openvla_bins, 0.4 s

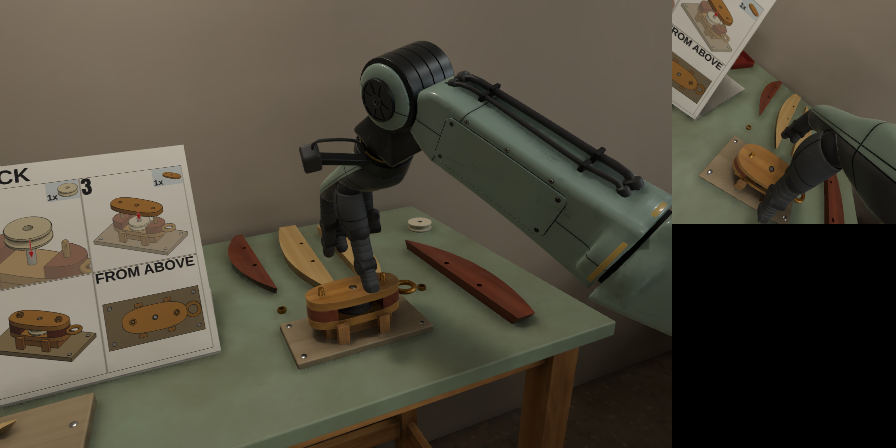R 20 49 607, 6 93 36, -35 -32 88, 107, tips 19 -9 148, 30 116 152, 8 119 149, -13 49 80. Base. Camera 378, -6 -93 -36

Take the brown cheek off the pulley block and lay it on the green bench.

129 147 135 128 128 128 187 128 134 128 128 120 128 128 120 128 128 128 128 128 128 128
